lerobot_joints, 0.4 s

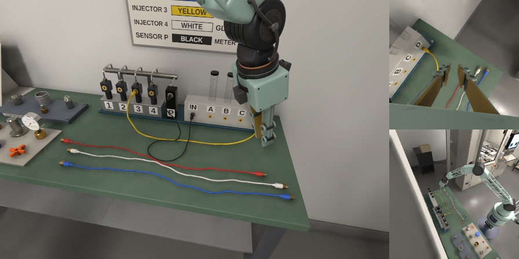R joints 51 49 77 -3 33 14, 673 -823 118, 20 -30 -93, -89 -45 -5, 26. Torso joints 129. Base. Camera 160 -681 508, 78 11 -61, 16 -99 3
{"j1.pos": 51.5, "j2.pos": 48.6, "j3.pos": 77.4, "j4.pos": -2.8, "j5.pos": 33.1, "j6.pos": 14.5, "grip.pos": 15, "t1.pos": 129.2, "forward.pos": 0.0, "left.pos": 0.0, "turn_left.pos": 0.0}

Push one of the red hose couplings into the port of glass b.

{"j1.pos": 51.2, "j2.pos": 47.6, "j3.pos": 81.0, "j4.pos": -14.4, "j5.pos": 32.4, "j6.pos": 41.2, "grip.pos": 15, "t1.pos": 129.2, "forward.pos": 0.1, "left.pos": 0.0, "turn_left.pos": 0.0}
